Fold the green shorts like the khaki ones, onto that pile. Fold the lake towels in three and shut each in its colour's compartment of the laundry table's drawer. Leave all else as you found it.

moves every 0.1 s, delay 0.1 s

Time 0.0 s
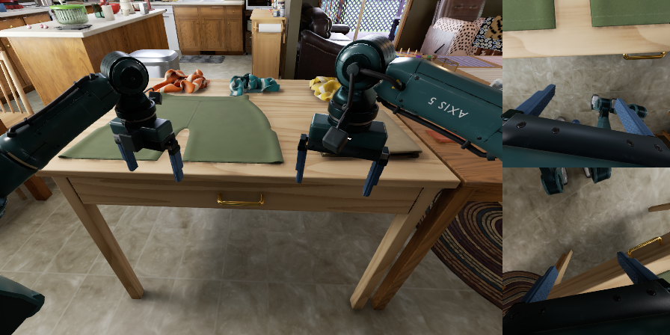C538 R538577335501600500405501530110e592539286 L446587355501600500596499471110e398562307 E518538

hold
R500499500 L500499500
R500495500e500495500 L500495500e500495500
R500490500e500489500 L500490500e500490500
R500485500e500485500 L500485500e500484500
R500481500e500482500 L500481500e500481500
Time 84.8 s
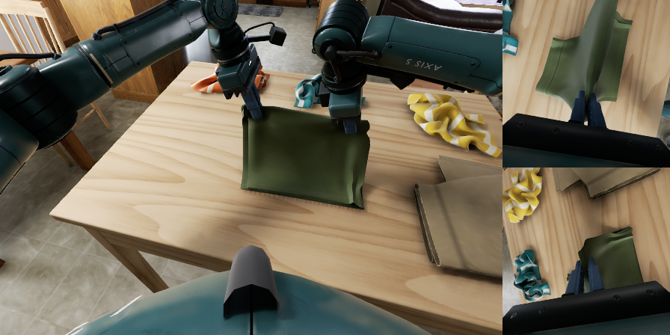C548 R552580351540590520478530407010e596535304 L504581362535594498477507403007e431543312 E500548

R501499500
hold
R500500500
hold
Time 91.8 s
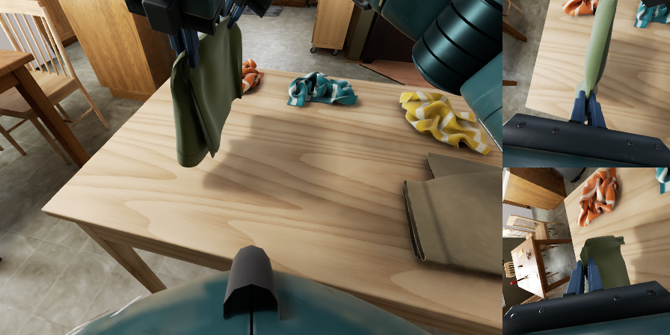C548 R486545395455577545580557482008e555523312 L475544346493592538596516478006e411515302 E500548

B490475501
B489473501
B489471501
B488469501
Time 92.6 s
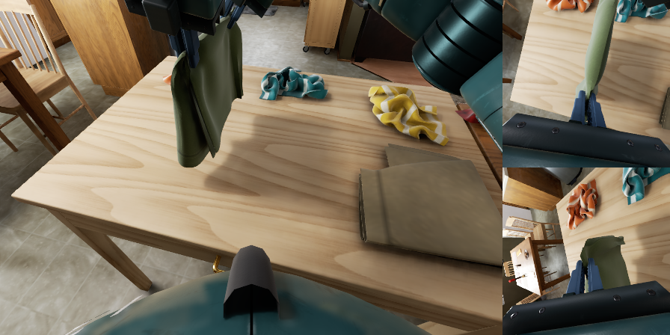C548 R486545395455577545580557482008e557523312 L475544346493592538596516478006e413515301 E500548

B485462501
B485461501
B485461501
B484460501
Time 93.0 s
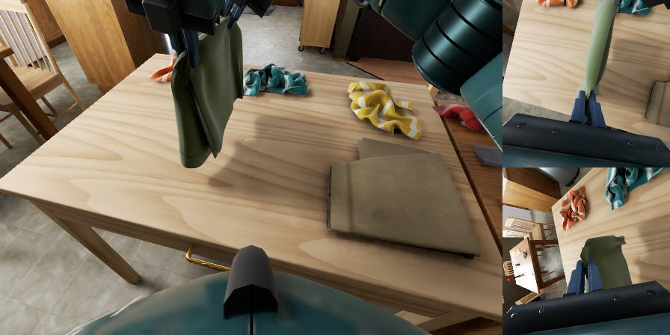C548 R486544395455577545580557482008e555523312 L475544346493592538596516478006e411515302 E500548

B484460501
B484460501
B485461501
B485461501
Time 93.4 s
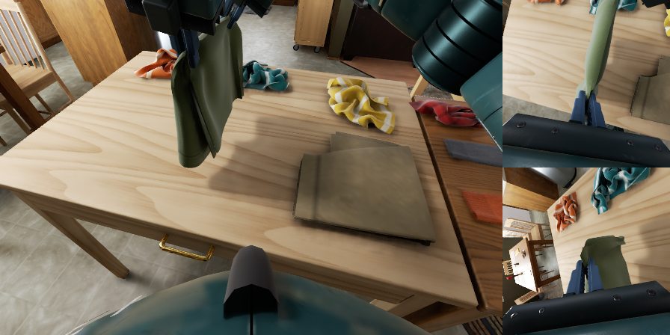C548 R486544395455577545580557482008e554523312 L475544346493592538596516478006e411515302 E500548

B485462501
B485462501
B486464501
B486466501
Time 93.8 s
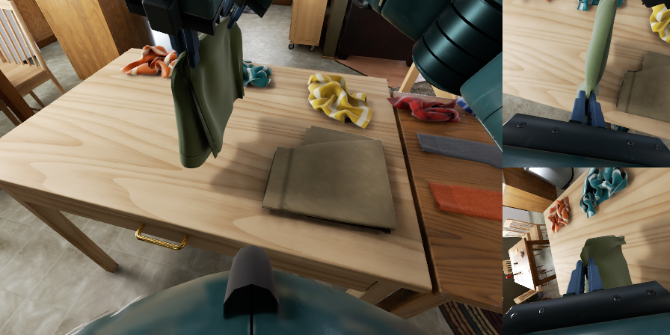C548 R486544395455577545580557482008e555523312 L475544346493592538596516478006e411515302 E500548

B487467501
B488468501
B489471501
B489473500
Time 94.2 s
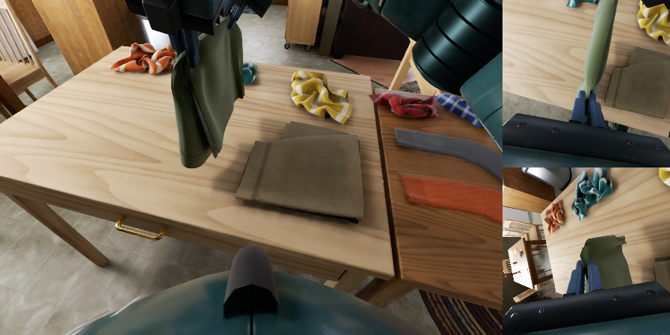C548 R486544395455577545580557482008e555523312 L475544346493592538596516478006e411515302 E500548

B490475500
B491478501
B492481501
B494483500
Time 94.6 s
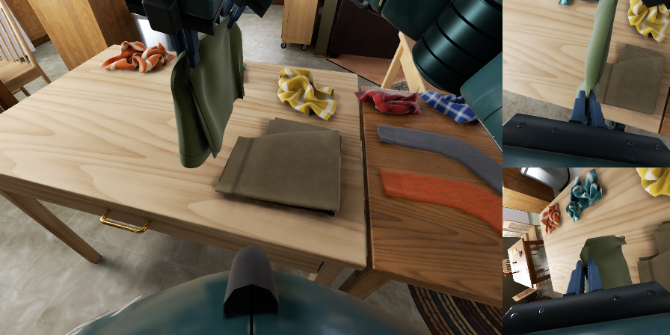C548 R486544395455577545580558482008e554523312 L475544346493592538596516478006e411515302 E500548

B495486500
B495488500
B496491500
B498495500
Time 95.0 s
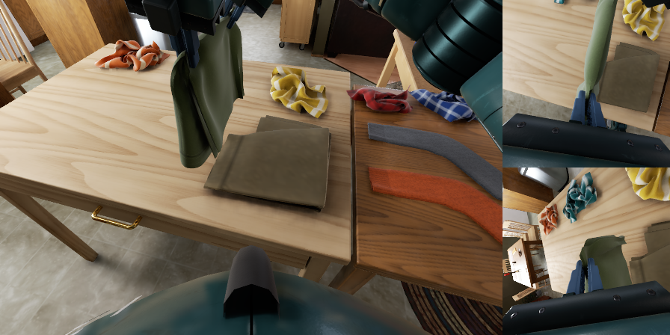C548 R486545395455577545580557482008e555523312 L475544346493592538596516478006e412515302 E500548

hold
hold
hold
hold
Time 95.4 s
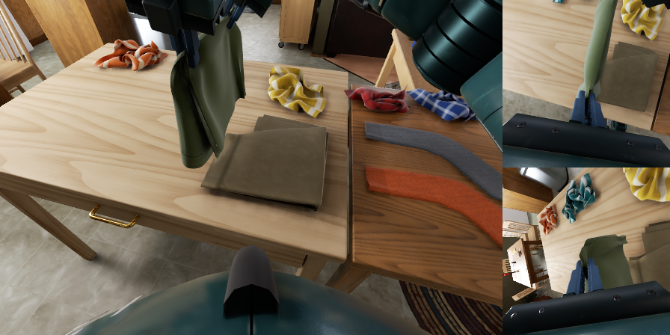C548 R486545395455577545580557482008e555523312 L475544346493592538596516478006e411515302 E500548

hold
hold
hold
hold
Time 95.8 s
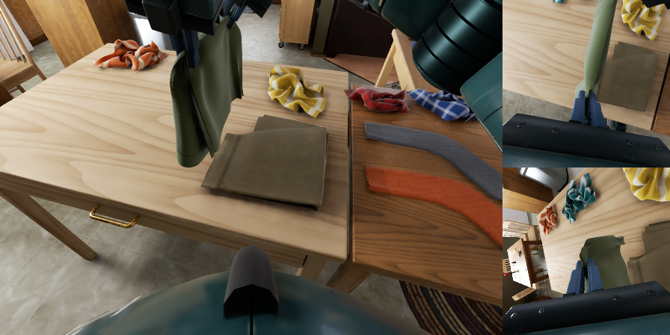C548 R486545395455577545580557482008e555523312 L475544346493592538596516478006e411515302 E500548

hold
hold
hold
hold
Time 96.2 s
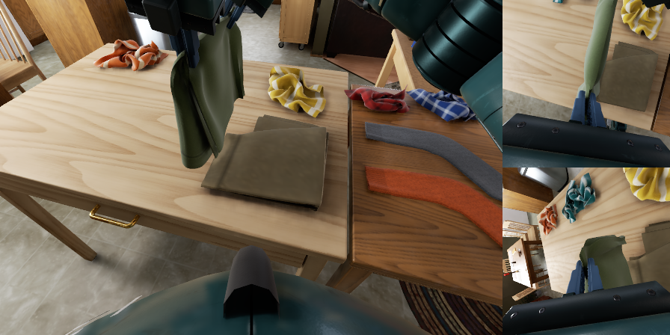C548 R486545395455577545580557482008e555523312 L475544346493592538596516478006e411515302 E500548

hold
hold
hold
hold
